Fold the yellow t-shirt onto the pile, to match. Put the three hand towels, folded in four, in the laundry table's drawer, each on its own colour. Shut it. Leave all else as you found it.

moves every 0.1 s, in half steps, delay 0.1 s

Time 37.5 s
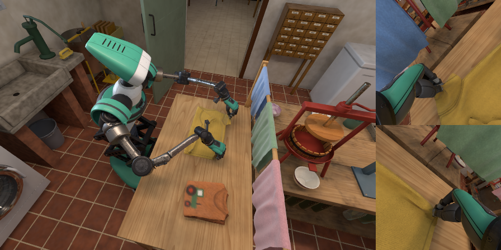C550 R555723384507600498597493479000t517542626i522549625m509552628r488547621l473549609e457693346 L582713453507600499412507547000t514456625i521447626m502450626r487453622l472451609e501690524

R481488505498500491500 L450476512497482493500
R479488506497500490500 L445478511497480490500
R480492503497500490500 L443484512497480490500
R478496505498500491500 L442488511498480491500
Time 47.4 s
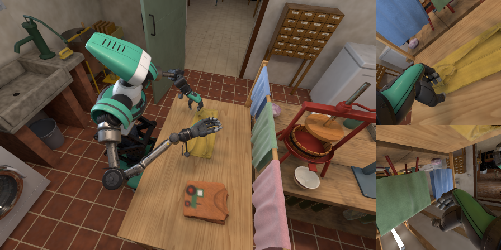C550 R546665384585454475543535583030t515524624i521569625m504570625r488570621l472572610e427699332 L521709463500600500401500513030t515476624i521431625m504430626r488430622l473428609e489698543

R487526510606498562500e519522518
R481542515592498564500e518516516
R480558511572500568500e514510512
R478578502553500570500e512508508
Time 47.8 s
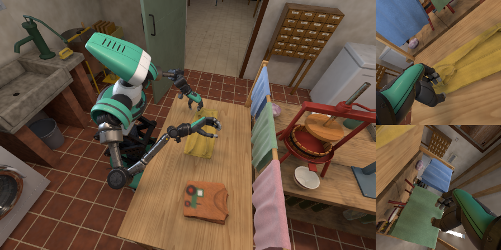C550 R545671384592511463538488592030t515524624i521569625m504570625r488570621l472572610e431702335 L521709462500600500401500513030t515476624i521431625m504430626r488430622l473428609e488698543

R476588496536498571500e512504506
R471592492525494570500e511502504
R461584493517488566500e510498503
R453572496514482563500e508498504
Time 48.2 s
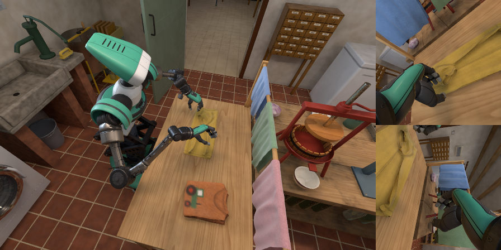C550 R538692385569569478548479585030t515524624i521569625m504570625r488570621l472572610e433704336 L521709463500600500401500513030t515476624i521431625m504430626r488430622l473428609e489698543

R449558500514478556500e508498504
R446542502514478550500e508498504
R447532504515476544500
R450520504514476537500
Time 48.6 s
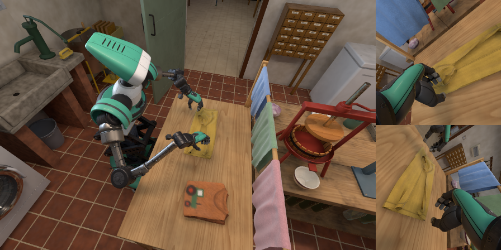C550 R528704385542590492544488589030t515524624i521569625m504570625r488570621l472572610e434703337 L521709462500600500401500513030t515476624i521431625m504430626r488430622l473428609e488698543

R453512505513476533500
R456504502511480527500
R463500502510482522500
R469500499509484518500
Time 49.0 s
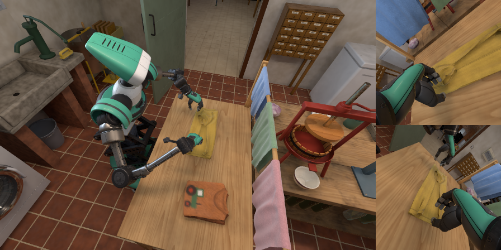C550 R516709386515598508530488595030t515524624i521569625m504570625r488570621l472572610e435703337 L521709462500600500401500513030t515476624i521431625m504430626r488430622l473428609e488698543

R477498500508486514500
R484498500505490509500
R490498500504494505500
hold
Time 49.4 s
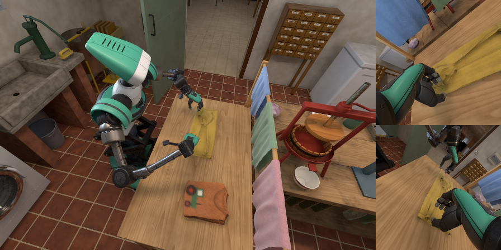C550 R510708387504599514522485596030t515524624i521569625m504570625r488570621l472572610e436703337 L521709462500600500401500513030t515476624i521431625m504430626r488430622l473428609e488698543

hold
R500498500
hold
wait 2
R500500500 L504500486500514500500
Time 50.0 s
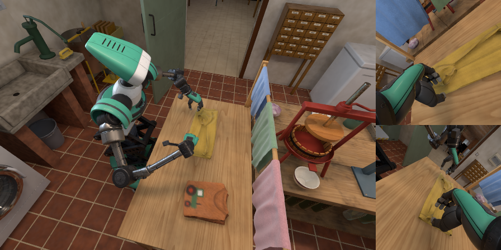C550 R510708387504599515521484597030t515524624i521569625m504570625r488570621l472572610e435703337 L521709463500600500401500513030t515476624i521431625m504430626r488430622l473428609e488698543

R500502500 L509498473501530502500
R500504500 L513498462502538503500
R500504500 L516498456501538502500
R500504503 L518498452501538502500
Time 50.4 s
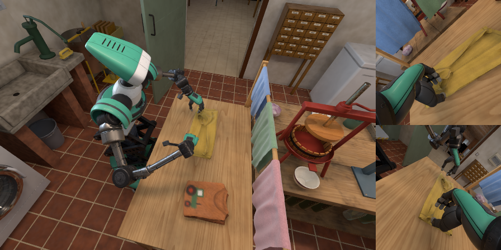C550 R510709387504599515521484597030t515524624i521569625m504570625r488570621l472572610e435703337 L523709458499600502404499529030t515476624i521431625m504430626r488430622l473428609e490698541

R500504503 L518498449501538502500
R500506503 L520496445501538502500e521494468
R500506500 L523496443501538502500e523492464
R500506500 L524498440501538502500
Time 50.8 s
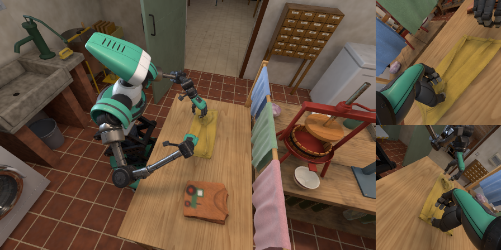C550 R510710387504599515521484597030t515524624i521569625m504570625r488570621l472572610e435704337 L527709447498600504416496554030t515476624i521431625m504430626r488430622l473428609e493697535

R500506500 L523498436500538503500
R500506503 L523498436500536503500
R500508503 L523496436500536500500
R498508501 L521498437500538500500
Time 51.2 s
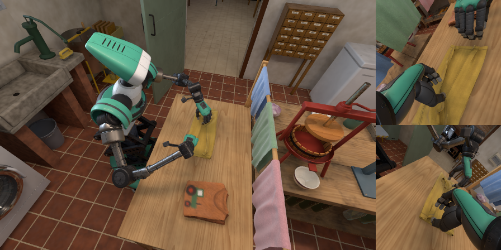C550 R510711387504599515521484597030t515524624i521569625m504570625r488570621l472572610e435704337 L532708435497600505433494574030t515476624i521431625m504430626r488430622l473428609e498696524

R498508501 L518496437501538502500
R500506500 L517498438501538502500
R501508502 L517498438501538502500
R501508502 L514500440501538502500
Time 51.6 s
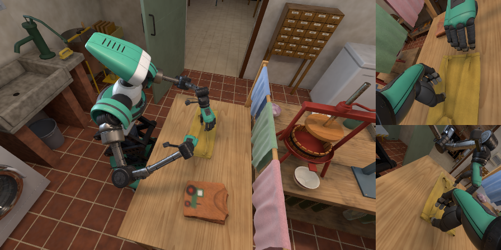C550 R510713388504599515521484597030t515524624i521569625m504570625r488570621l472572610e434705338 L536708422497600508456492589030t515476624i521431625m504430626r488430622l473428609e502693512

R500508503 L511500443501536502500
R500510503 L509502441500532500500
R501512504 L508508437502526499500
R501512504 L506516434503524500500
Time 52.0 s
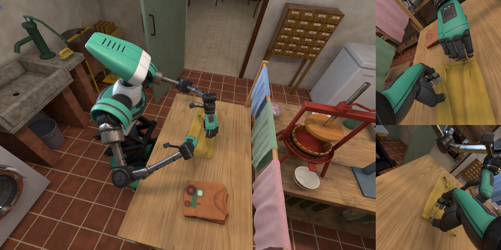C550 R510715388504599515521484597030t515524624i521569625m504570625r488570621l472572610e434706338 L538708410498600510480490598030t515476624i521431625m504430626r488430622l473428609e504689499

R501512504 L506522431503524500500
R499514506 L506528431502524499500
R499516506 L506532434503524498500e484468426
R499516506 L502536442504524499500e482458430
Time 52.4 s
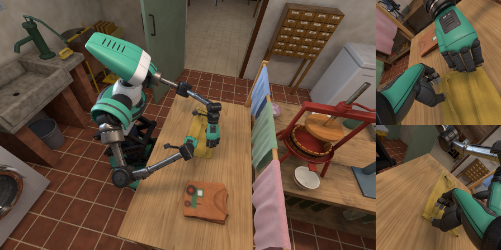C550 R510717389503599515521484597030t515524624i521569625m504570625r488570621l472572610e433707338 L540712397499599512496488599030t515476624i521431625m504430626r488430622l473428609e502685483

R501518504 L503536449503524498500e478456431
R501518504 L503536462502524499500e471462431
R500520503 L503532475502522499500e466468435
R500522503 L501528489502514499500e476484460
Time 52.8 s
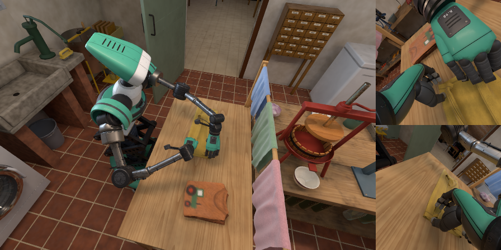C550 R511722390503599515521484597030t515524624i521569625m504570625r488570621l472572610e432708339 L540720385502599515515485598030t515476624i521431625m504430626r488430622l473428609e497676468

R498524501 L500528497e493502488
R500526500 L500528500e501510502
R500526500 L500526500e500510503
R500522500 L500520500e498506501
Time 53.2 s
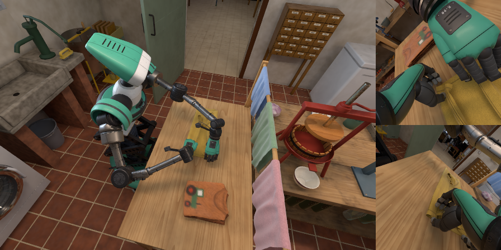C550 R510726390503599515521484597030t515524624i521569625m504570625r488570621l472572610e431710339 L541726384504599515521484596030t515476624i521431625m504430626r488430622l473428609e494675463

R498518501 L498516501e497504500
R500510500 L498510501e500504500
hold
Rt500499500
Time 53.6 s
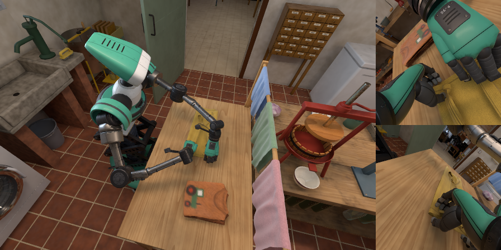C550 R510729390504599515521484597029t515525624i521569625m504570625r488570621l472572610e430710340 L540729384504599515521484596030t515476624i521431625m504430625r488430622l473428609e494676462

Li500499501
Rt500501500i500497500m500497500r500498500l500497500 Lt500498500i500501501m500503500r500503500l500503500
R500510503t500503501i500495500m500495500r500496500l500495500 L502504503t500495500i500503501m500505500r500505500l500505500
R501510504i500495500r500496500 L502506506i500504500r500505500
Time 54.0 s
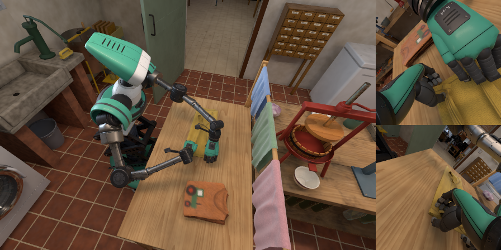C550 R510729390504599515521485597029t515525624i521569625m504569625r488570621l472571610e430710340 L540729384504599515521485597029t515476624i521432625m504431625r488430622l473429609e494676463

R502510509t500504500i500494500m500495500r500496500l500494500 L505508509t500496500i500506500m500505500r500505500l500505500
R503512510t500506500i500494500m500495500r500496500l500494500 L506508511t500496500i500506500m500505500r500505500l500505500e510500515
R503514513i500494500m500495500r500496500l500494499 L504506512t500496500i500505500m500505500r500505500l500505500e511496517
R503512510t501506500i500494500m500495500r500496500l500494499 L504508512t500496500i500506500m500505500r500505500l500505500e511498517
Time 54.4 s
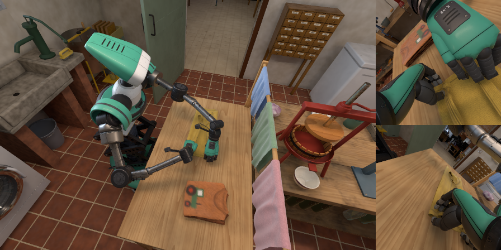C550 R511729391504599514521485597019t515527625i521561626m504562625r488564621l472563610e431710340 L540730385504599515521485597016t515470624i521438626m504439625r488438622l472436609e495676464

R503512510t501507500i500494500m500495500r500496500l500494500 L503508510t500496500i500506500m500505500r500505500l500505500e508500514
R502514509t501507500i500494500m500495500r500496500 L505508509t500495500i500505500m500505500r500505500l500505500e506500511
Rt500508500i500493500m500495500r500496500l500495500 Lt500495500i500506500m500505500r500505500l500506500
Rt500508499i500493499m500495500r500496500l500494500 Lt500495500i500506500m500506500r500505500l500506500
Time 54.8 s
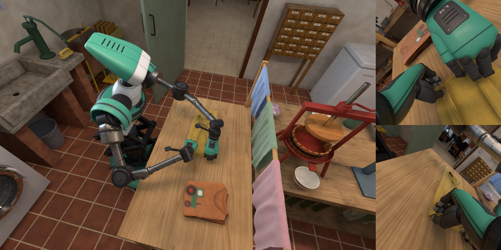C550 R511729392504599514521485597009t515531625i521554626m504557626r488559621l472557609e431711340 L540730386504599515521485597006t515466625i521444626m504444626r488444622l472442609e497676467

R501514504t500509499i500493499m500494500r500496500l500494500 Lt500494499i500506499m500506499r500506500l500506500
Rt501510499m500494500r500496500l501495500 Lt500493499i500507498m500506499r500506500l500506500
Rt501509499m500498499r500495500 Lt500496499i500504499m500501499r500505500
Rt501510497i499497499m500497498r500492500 L504506502t500492498i500506498m500502499
